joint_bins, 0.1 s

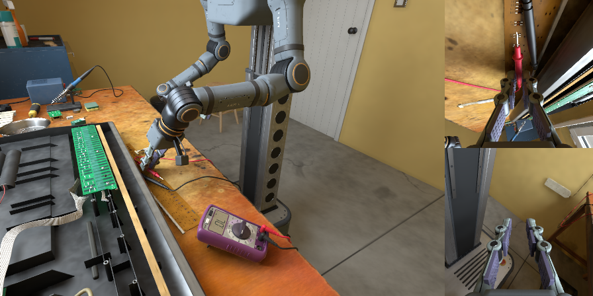R joints -22 8 84 71 -107 -147, 159 -70 770, -45 86 -26, 78 52 35, 24. L joints -2 20 92 47 -70 -83, 489 229 788, 33 -43 -84, 94 25 24, 9. Torso joints 766. Camera 634 858 1178, -46 -75 -48, -86 51 2

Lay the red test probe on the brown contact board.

128 128 128 128 128 128 59 128 128 128 128 128 128 56 128
